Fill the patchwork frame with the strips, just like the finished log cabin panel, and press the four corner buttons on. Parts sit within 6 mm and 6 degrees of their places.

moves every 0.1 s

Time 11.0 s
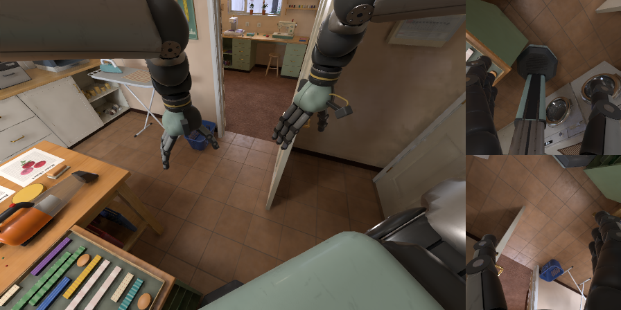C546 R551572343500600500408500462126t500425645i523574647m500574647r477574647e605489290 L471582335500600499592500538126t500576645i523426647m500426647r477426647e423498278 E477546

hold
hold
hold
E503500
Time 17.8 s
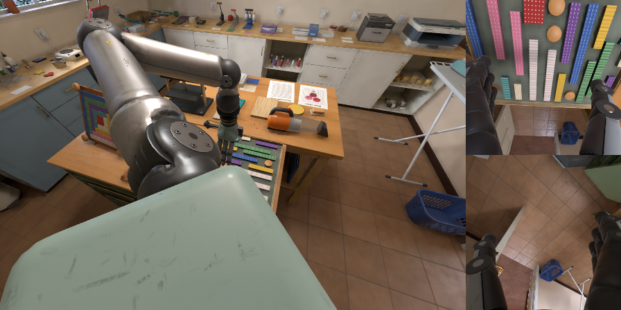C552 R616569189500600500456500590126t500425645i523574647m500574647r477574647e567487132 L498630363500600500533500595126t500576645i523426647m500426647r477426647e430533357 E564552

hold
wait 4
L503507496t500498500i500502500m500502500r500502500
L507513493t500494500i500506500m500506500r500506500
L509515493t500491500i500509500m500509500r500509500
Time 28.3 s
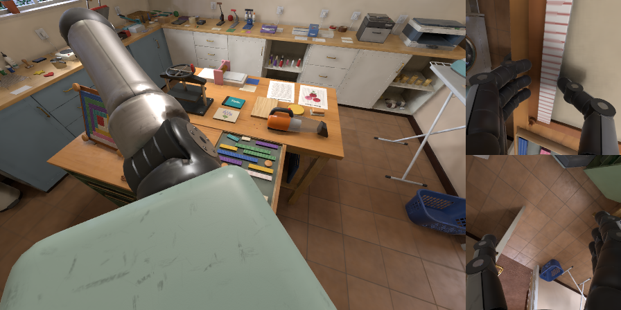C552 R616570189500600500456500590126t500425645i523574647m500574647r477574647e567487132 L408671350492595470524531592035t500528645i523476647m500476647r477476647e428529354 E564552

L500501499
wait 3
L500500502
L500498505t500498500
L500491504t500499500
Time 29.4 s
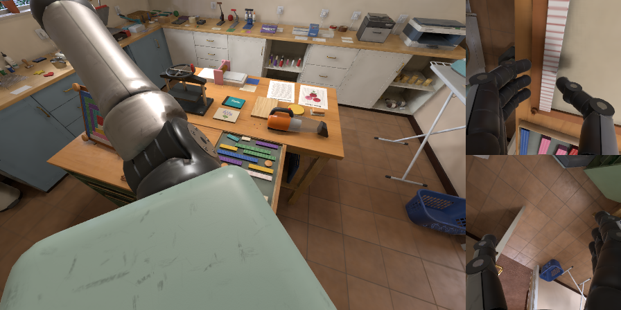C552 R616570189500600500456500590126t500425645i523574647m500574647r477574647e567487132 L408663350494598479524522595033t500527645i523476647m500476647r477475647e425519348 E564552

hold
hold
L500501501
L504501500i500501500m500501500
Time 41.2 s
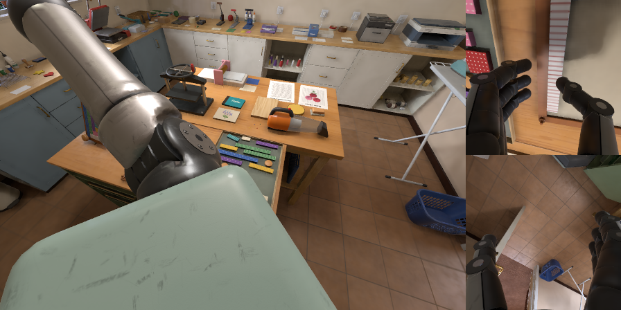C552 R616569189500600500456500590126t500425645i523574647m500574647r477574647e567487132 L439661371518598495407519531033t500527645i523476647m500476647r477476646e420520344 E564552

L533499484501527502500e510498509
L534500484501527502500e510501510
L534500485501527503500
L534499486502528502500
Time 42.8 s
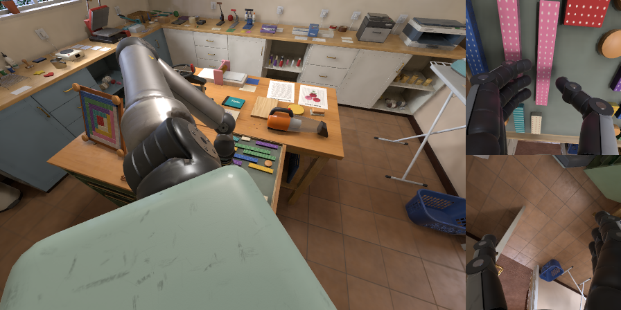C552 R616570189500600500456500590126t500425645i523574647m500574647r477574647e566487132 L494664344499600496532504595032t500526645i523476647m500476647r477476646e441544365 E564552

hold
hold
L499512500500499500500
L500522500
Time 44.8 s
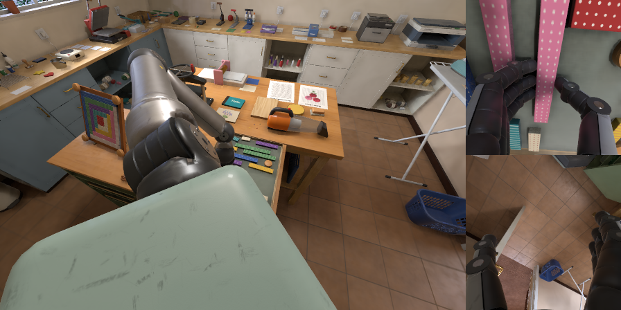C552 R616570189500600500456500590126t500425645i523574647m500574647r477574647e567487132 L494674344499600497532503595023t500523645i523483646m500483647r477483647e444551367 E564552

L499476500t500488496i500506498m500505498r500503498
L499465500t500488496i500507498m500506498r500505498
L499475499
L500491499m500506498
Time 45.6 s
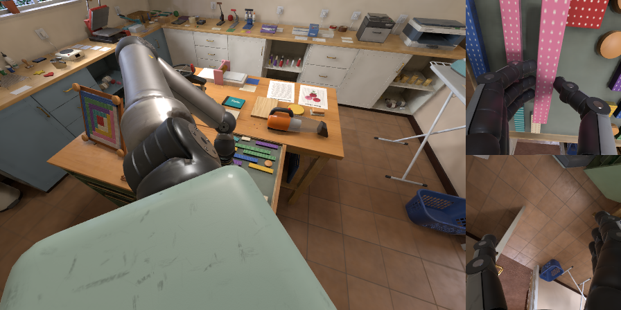C552 R616570189500600500456500590126t500425645i523574647m500574647r477574647e567487132 L493663344499600496532505595021t500522645i523484646m500483647r477483646e441543365 E564552

L456498526496499501500e478464483
L445498527496498501500
L442499521496498501500
L440498513495499501500
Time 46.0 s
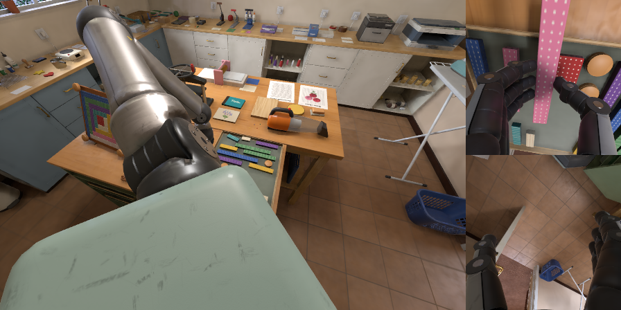C552 R616570189500600500456500590126t500425645i523574647m500574647r477574647e567487132 L469662355497599489529511595021t500522645i523484646m500483647r477483646e433528358 E564552

L439497506495499502500
L439498499495498502500
L440499495495498502500e493485488
L441501498495498502500
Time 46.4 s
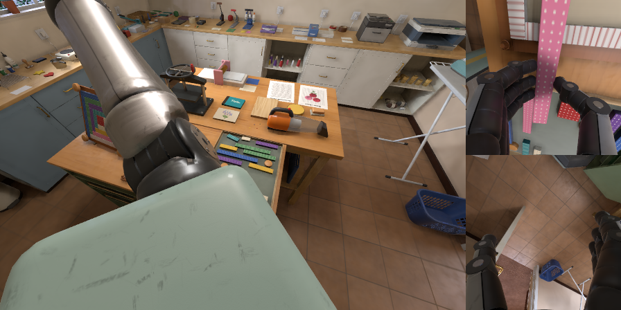C552 R616570189500600500456500590126t500425645i523574647m500574647r477574647e567487132 L443661355494598482526519595021t500522645i523484646m500483646r477483646e430519352 E564552

L442503503495498501500
L440505507495498502500
L440506510495498502500
L440508512495498502500
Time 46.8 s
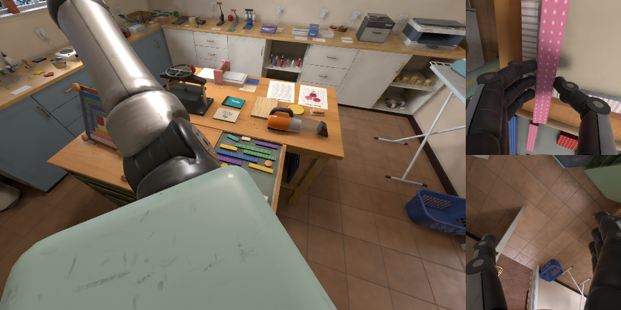C552 R616569189500600500456500590126t500425645i523574647m500574647r477574647e567487132 L417663359493596474523527593021t500522645i523484646m500483646r477483646e430520353 E564552

L445508512495499501500
L466505507497499501500
L489502502
hold
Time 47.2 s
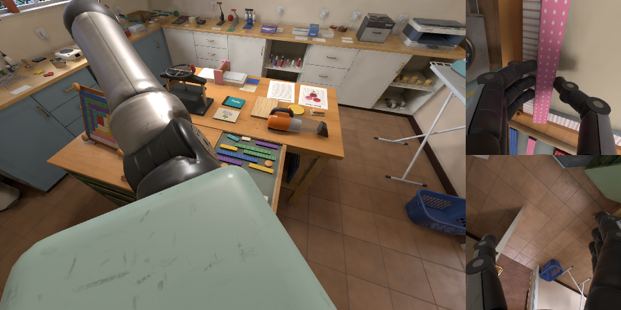C552 R616569189500600500456500590126t500425645i523574647m500574647r477574647e567487132 L405665361492595470521531593021t500522645i523484646m500483646r477483646e431526355 E564552

hold
L500501499
hold
L499506499
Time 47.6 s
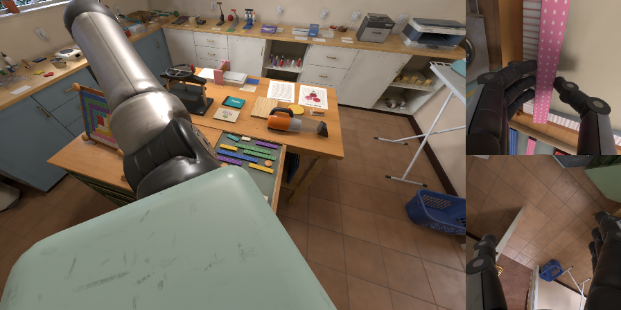C552 R616569189500600500456500590126t500425645i523574647m500574647r477574647e567487132 L405665361492595470521531593021t500522645i523484646m500483646r477483646e431526356 E564552

L500515498
L500519498
L500516499
L500510499
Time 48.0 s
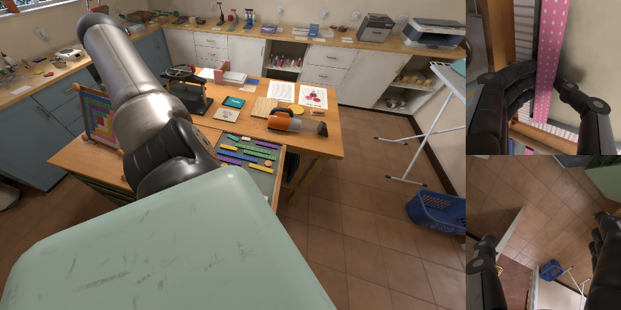C552 R616569189500600500456500590126t500425645i523574647m500574647r477574647e567487132 L405671361492595470521531593021t500522645i523484646m500483646r477483646e432531358 E564552

L502505498
L503502498
L505502498
L505501498
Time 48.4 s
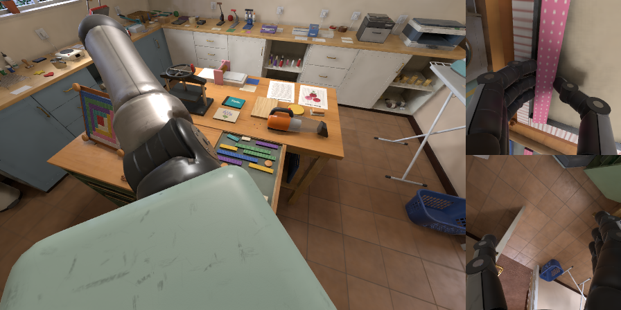C552 R616570189500600500456500590126t500425645i523574647m500574647r477574647e567487132 L407672360492595470521531593021t500522645i523484646m500483647r477482646e432532358 E564552

L504501499
Lt500495498i500503499m500503499r500503499
Lt500499500i500501500m500501500r500501500
Lt500501500i500499500m500499500r500499500
L502500499t500501500
L502499499t500501500i500499500m500499500r500499500
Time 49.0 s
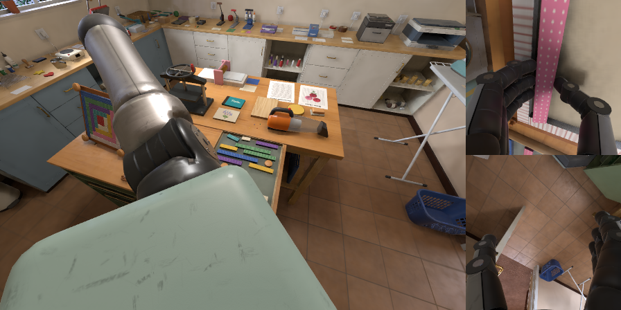C552 R616569189500600500456500590126t500425645i523574647m500574647r477574647e567487132 L407672360492595470521531593024t500523645i523482647m500482647r477481647e432532358 E564552

L500497499t500501500i500499500m500499500r500499500
L499497498500501500500t500505500i500496500m500496500r500496500
L498499496500502499500
L498501495500502499500t500503500i500494500m500495500r500496500e497500498
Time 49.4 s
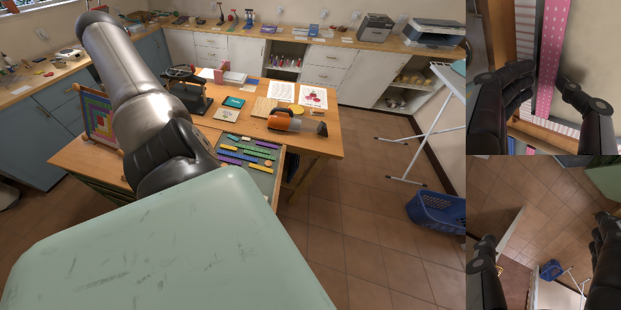C552 R616569189500600500456500590126t500425645i523574647m500574647r477574647e567487132 L407671360492595470522531592028t500525645i523480647m500480647r477479647e432530358 E564552

L498501495t500500499r500497500e496500497
L499501494t500499500
L500501494
L500501495
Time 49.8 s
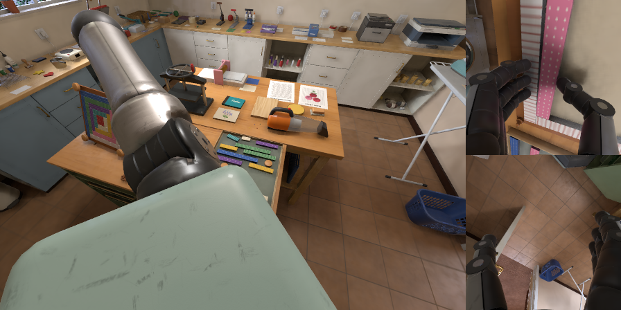C552 R616569189500600500456500590126t500425645i523574647m500574647r477574647e567487132 L407671357492595470524531592033t500527645i523475647m500476647r477476647e431530357 E564552

hold
hold
hold
L500500502t500499500
L501499505
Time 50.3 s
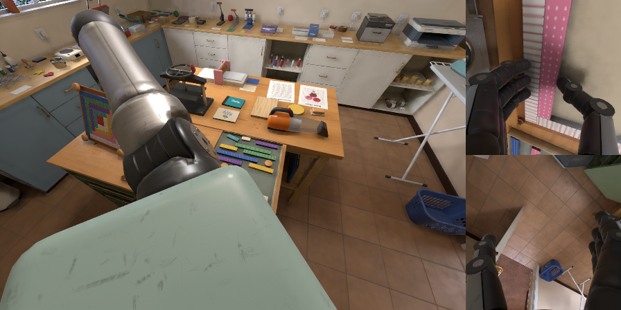C552 R616569189500600500456500590126t500425645i523574647m500574647r477574647e567487132 L407671357492595470524531592034t500527645i523475647m500476647r477475647e431530357 E564552

L501491505
L500483503501500499500
L499480498506500498500
L499482494511501497500
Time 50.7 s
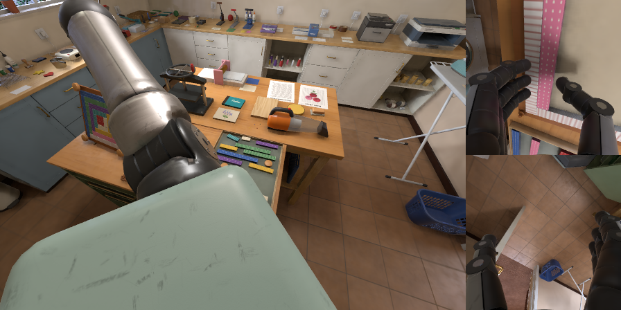C552 R616569189500600500456500590126t500425645i523574647m500574647r477574647e567487132 L407665358493596474524527593033t500526645i523475647m500476647r477475647e429523353 E564552

L499489495509500498500
hold
L501501500
hold
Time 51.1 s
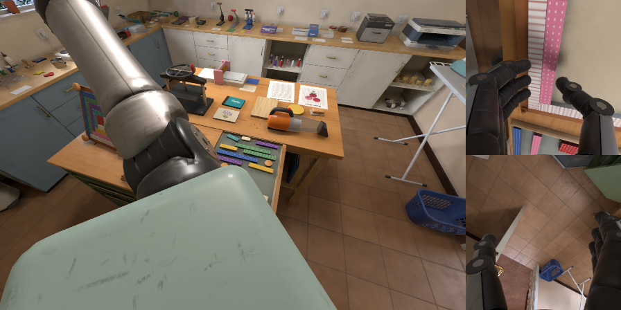C552 R616569189500600500456500590126t500425645i523574647m500574647r477574647e567487133 L407662358495598481525519595033t500526645i523475647m500476647r477475647e428519350 E564552

hold
hold
L524500492502501499500t500499500i500501500r500501500
L548500486503502499500
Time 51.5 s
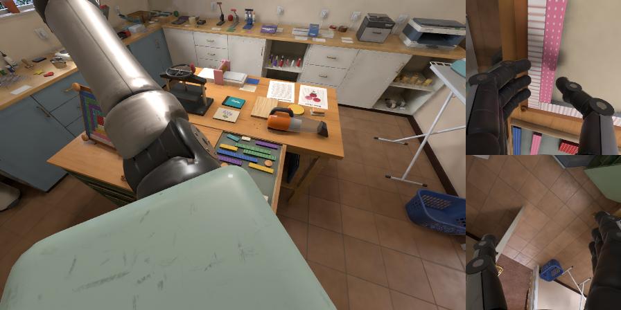C552 R616569189500600500456500590126t500425645i523574647m500574647r477574647e567487132 L408662357495598482525519595033t500526645i523475647m500476647r477475647e428518350 E564552

L559499484503502499500
L559499483503501499500e499496497
L558501486504501499500
L558502490504502499500
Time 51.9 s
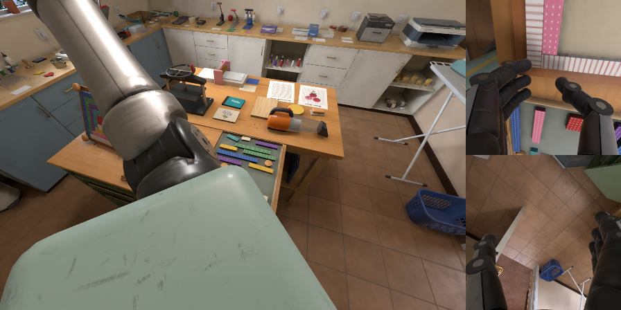C552 R616570189500600500456500590126t500425645i523574647m500574647r477574647e567487132 L433661350496599487527514595032t500526645i523476647m500476647r477476647e428516349 E564552

L559503491503502499500
L559503490503501499500
L556504484503501498500
L554505477503502498500
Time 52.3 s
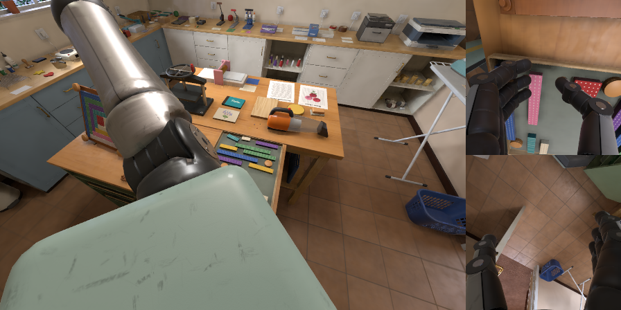C552 R616570189500600500456500590126t500425645i523574647m500574647r477574647e567487132 L459662346498600492529508595032t500526645i523476647m500476647r477476647e431522354 E564552

L553505471503501499500
L551504471503501499500
L533502482
L511501493
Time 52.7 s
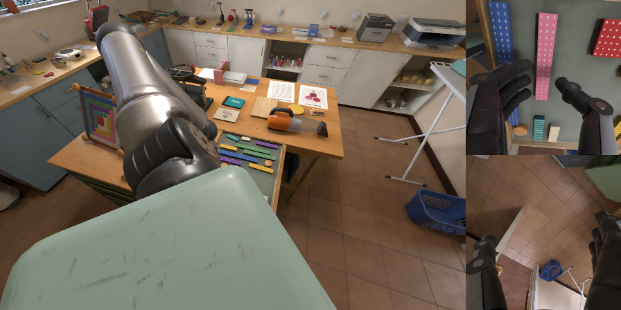C552 R616570189500600500456500590126t500425645i523574647m500574647r477574647e566487132 L481664334499600496532504595032t500526645i523476647m500476647r477476647e436536362 E564552

hold
L498501499
hold
hold
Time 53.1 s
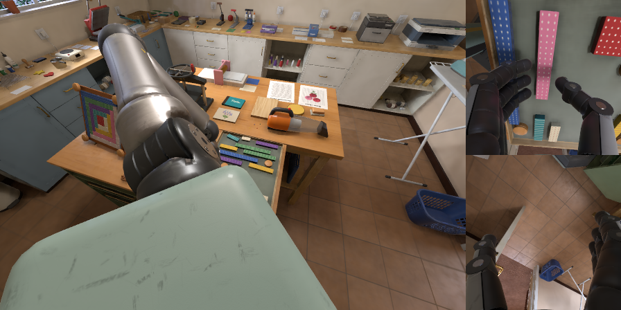C552 R616569189500600500456500590126t500425645i523574647m500574647r477574647e567487132 L481664334499600496532504595032t500526645i523476647m500476647r477476647e437537362 E564552

L499511500
L497520500
L497519500
L497514500
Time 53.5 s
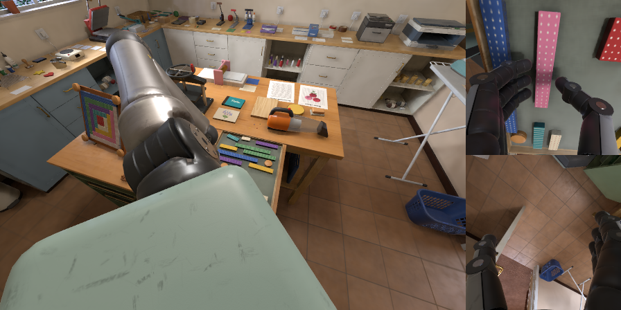C552 R616569189500600500456500590126t500425645i523574647m500574647r477574647e567487132 L481670334499600496532504595032t500526645i523476647m500476647r477476647e438541364 E564552

L498510500
L498509500
L499509500
L499509500
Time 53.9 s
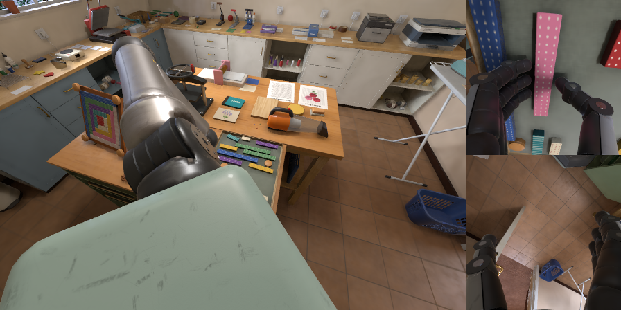C552 R616570189500600500456500590126t500425645i523574647m500574647r477574647e567487132 L480674335499600496532504595032t500526645i523476647m500476647r477476647e439544365 E564552

L499506500
L500503499
Lt500497500i500504500m500504500r500503500
Lt500496500i500505500m500506500r500505500
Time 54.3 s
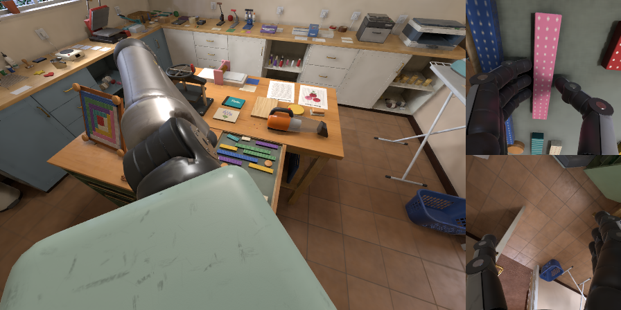C552 R616570189500600500456500590126t500425645i523574647m500574647r477574647e567487133 L480675335499600497531503595031t500525645i523477647m500476647r477477647e440544365 E564552

Li500505500
Lt500496500i500506500m500506500r500505500
Lt500496500i500506500m500506500r500505500
Lt500498500i500506500m500506500r500505500
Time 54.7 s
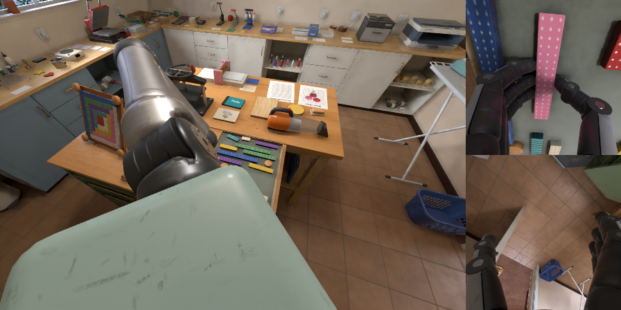C552 R616570189500600500456500590126t500425645i523574647m500574647r477574647e567487132 L480675335499600497531503595023t500523645i523483647m500483647r477482647e440544365 E564552

L499500498t500501500i500500499m500501499r500505500
L499497498t500496499i500502499m500502499r500501500
L500486499t500491497i500504498m500504498r500502498
L500470501t500487496i500506498m500506498r500503498e487477490
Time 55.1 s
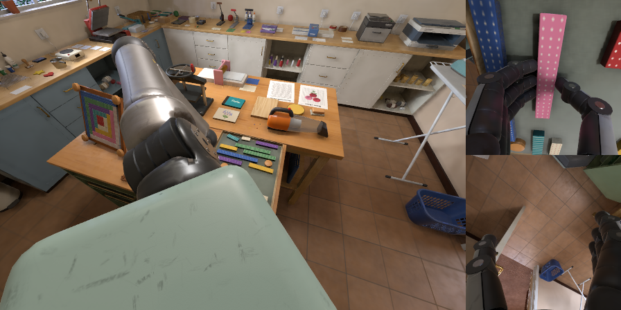C552 R616569189500600500456500590126t500425645i523574647m500574647r477574647e567487132 L480672334499600496532504595022t500524645i523484647m500484647r477484647e439542364 E564552

L499469501r500504498
L499484500
Lr500505498
hold
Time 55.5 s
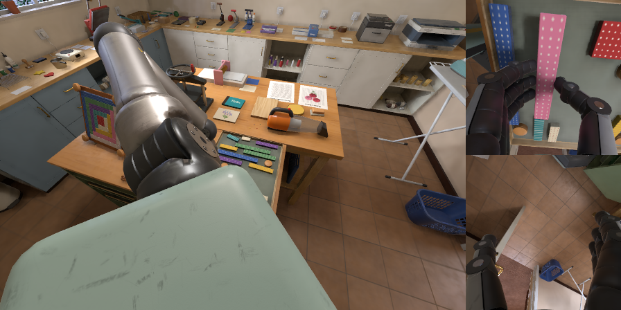C552 R616570189500600500456500590126t500425645i523574647m500574647r477574647e567487133 L480664335499600496532504595021t500523645i523484647m500484647r477484646e435536361 E564552

hold
hold
L488499512498488501500
L476497525496477501500
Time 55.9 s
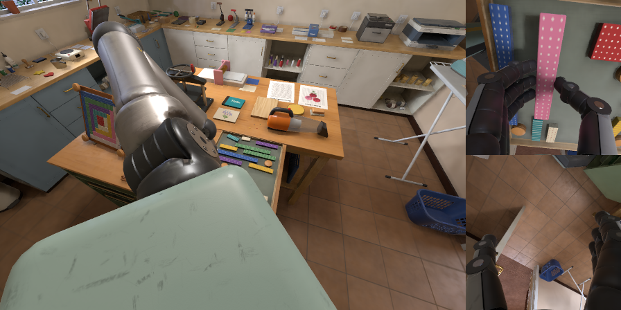C552 R616570189500600500456500590126t500425645i523574647m500574647r477574647e567487132 L478663337499600495525505597021t500523645i523484647m500484647r477484646e434534360 E564552

L469497529496473500500
L469497527496473500500
L468497526495473500500
L469497524495473499500
